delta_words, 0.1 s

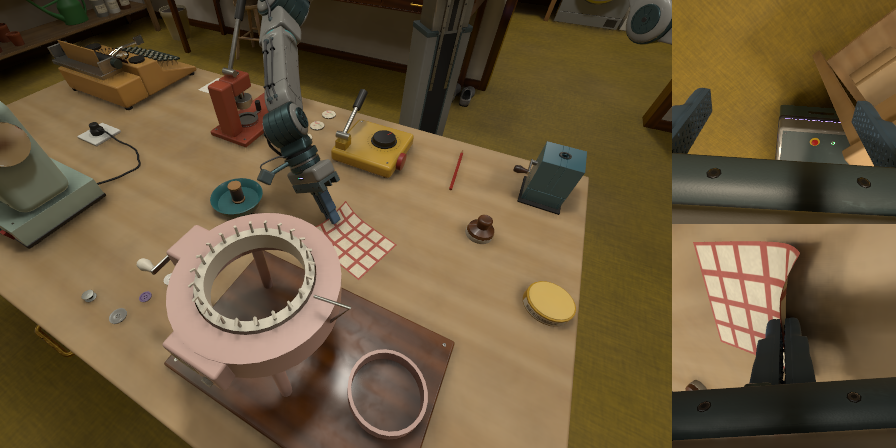R -13 520 470, 42 81 -41, -57 59 57, 2. L 812 378 479, 0 100 0, -96 0 -28, 110. Camera 551, -1 76 66, 100 1 0

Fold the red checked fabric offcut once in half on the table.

R left 4 down 5 away 5 tipaway 1 tipleft 1 close 2 L right 0 tipaway 0
